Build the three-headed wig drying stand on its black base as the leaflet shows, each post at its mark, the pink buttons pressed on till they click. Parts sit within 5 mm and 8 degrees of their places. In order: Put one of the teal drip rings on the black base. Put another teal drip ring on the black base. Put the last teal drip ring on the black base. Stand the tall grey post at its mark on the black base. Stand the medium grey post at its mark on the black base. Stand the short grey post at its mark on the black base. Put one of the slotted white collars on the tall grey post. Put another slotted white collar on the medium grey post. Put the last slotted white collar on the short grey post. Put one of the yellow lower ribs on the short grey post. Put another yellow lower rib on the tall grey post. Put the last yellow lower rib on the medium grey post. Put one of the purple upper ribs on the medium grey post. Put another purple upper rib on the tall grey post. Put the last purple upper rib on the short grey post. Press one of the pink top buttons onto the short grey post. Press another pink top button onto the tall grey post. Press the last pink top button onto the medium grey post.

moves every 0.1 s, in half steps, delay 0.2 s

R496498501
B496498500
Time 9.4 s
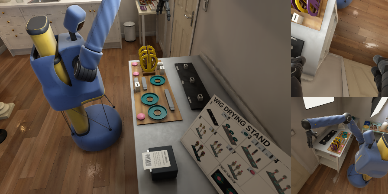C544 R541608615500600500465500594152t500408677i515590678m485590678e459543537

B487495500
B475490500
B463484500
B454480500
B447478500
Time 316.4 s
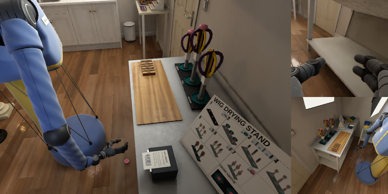C544 R446802433567529569574479437066t500455676i515544678m485543678e388668366

R500530500e498536501
R500538500e498544504
R500546500e495550508
R501552502e489556513
R498548501e492552510
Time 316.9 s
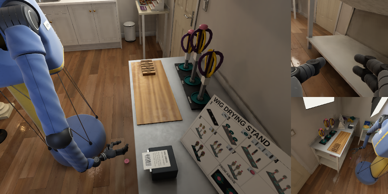C544 R446809433567529569574479437066t500455676i515544678m485543678e388676366

R498544501e494548506
R499540498e498544504
R498540501e498544504
R500540500e498546504
R500538500e498544501
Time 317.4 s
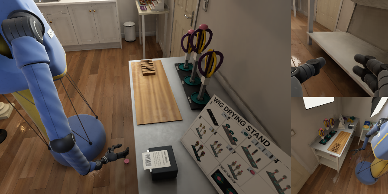C544 R446823433567529569574479437066t500455676i515544678m485543678e387689368

R500538500e498544501
R500538500e498542501
R498540501e498546504
R499538498e499544503
R500540500e498546504
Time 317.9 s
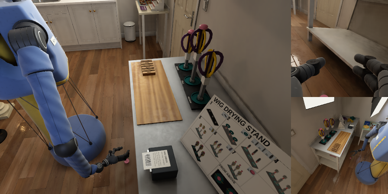C544 R446834433567529569574479437066t500455676i515544678m485543678e387700368

R500538500e498544501
R498540501e498546504
R500542500e498546504
R498542501e498548504
R498540501e498546501
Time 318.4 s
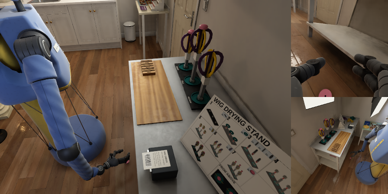C544 R446846433567529569574479437066t500455676i515544678m485543678e387712368

R500542500e498546504
R500540500e499544503
R500542500e496548505
R500540500e497546502
R498540501e498544501
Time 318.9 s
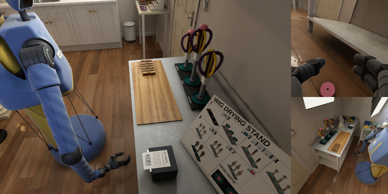C544 R446858433567529569574479437066t500455676i515544678m485543678e387724368

R500540500e499546503
R500540500e499546503
R500534500e502540496
R500526500e506532491
R498516501e502522496
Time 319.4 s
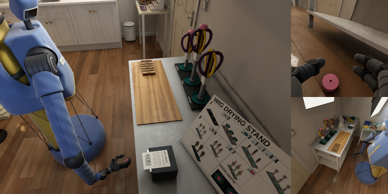C544 R446870433567529569574479437066t500455676i515544678m485543678e387735368

R499508503e498514504
hold
R500500500
hold
hold
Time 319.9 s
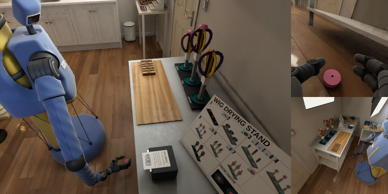C544 R446874433567529569574479437066t500455676i515544678m485543678e388740366

hold
R496508505
R493520507500502500500
R491526508501502502500
R494528506
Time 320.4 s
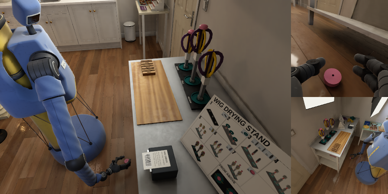C544 R446875433567529569574479437066t500455676i515544678m485543678e387741367

R496530505
R497530502e465532538
R500526500
R497520499
R500508500
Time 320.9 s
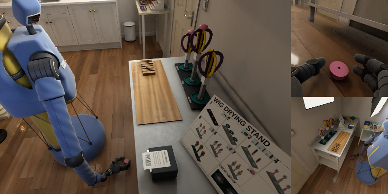C544 R445884435567529568574480436066t500455676i515544678m485543678e380749376

hold
hold
hold
hold
hold
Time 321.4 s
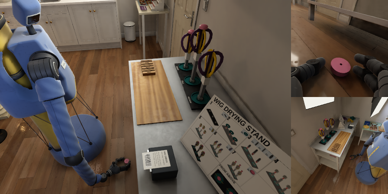C544 R444886435567529568574480436066t500455676i515544678m485543678e378751380

R503498498
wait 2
R500496500
hold
Rt500511500i500513500m500489500
Rt500515500i500518500m500490501
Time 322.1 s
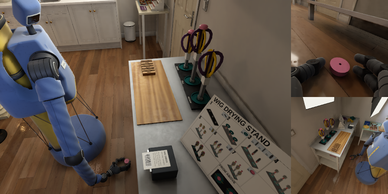C544 R445887434567529568574480436066t500455676i515544678m485543678e378751380

Rt500515500i500515500m500490501
Rt500510500i500510501m500490501
Rt500506500i500506501m500489500
Rt500508500i500505501m500488499
Rt500512499i500506501m500487498
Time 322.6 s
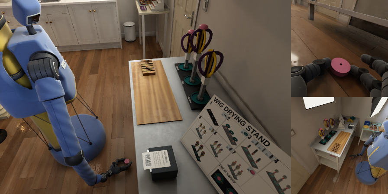C544 R445886434567529568574480436055t500470677i515561679m485533679e378751380

Rt500515498i500506501
Rt500516496i500506501
Rt500516494i500506500
Rt500513494i500506500
hold
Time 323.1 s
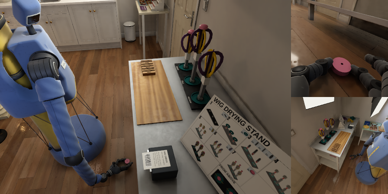C544 R445886434567529568574480436056t500475678i515571680m485535681e378751380

hold
R500492500
R500488500
R501484502
R501480502
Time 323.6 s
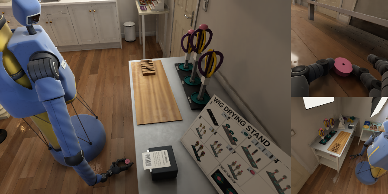C544 R445886434567529568574480436057t500478676i515577680m485537682e378751379

R500476500
R499478498
R498486501
hold
hold
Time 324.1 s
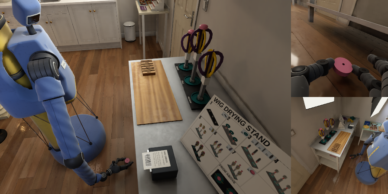C544 R445882435567529568574480436057t500478676i515577680m485537682e381746373

hold
R500492500494498501500
R498488497488496503500
R498486492482492504500
R493488493475490506500
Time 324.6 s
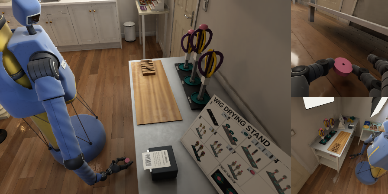C544 R445881435566532568575478437057t500478676i515577680m485537682e383745370

R492488491470488509500
R488488491469486510500e572428449
R487488489467484511500
R488488488464484510500
R489488490464484510500
